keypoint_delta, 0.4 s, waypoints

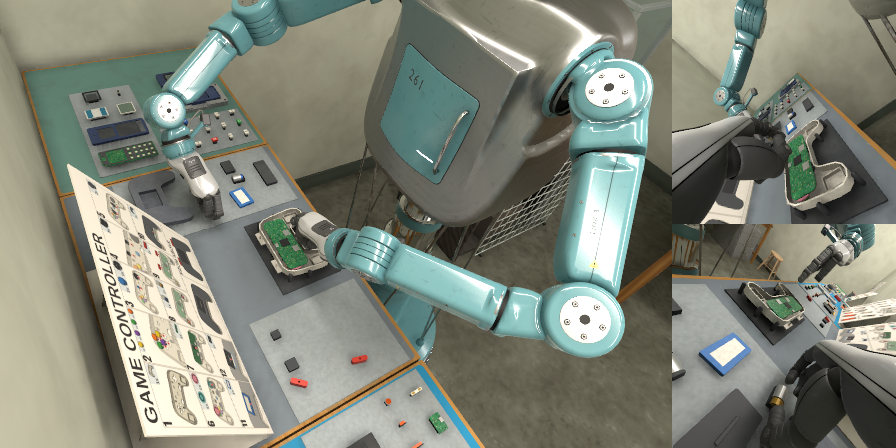R -170 747 641, 0 100 0, 64 0 -77, 20, tips 17 22 106, 17 71 107, 6 44 74. L 48 679 508, -16 97 18, 64 24 -73, 0, tips 33 -78 95, 29 -110 122, 5 -40 64. Base. Camera 756, 12 76 64, 99 -15 0

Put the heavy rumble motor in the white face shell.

R500502500503500497497500504t501504500i500496500m500500500 L500500500500500500500500500t500500500i500500500m500500500 B500500500
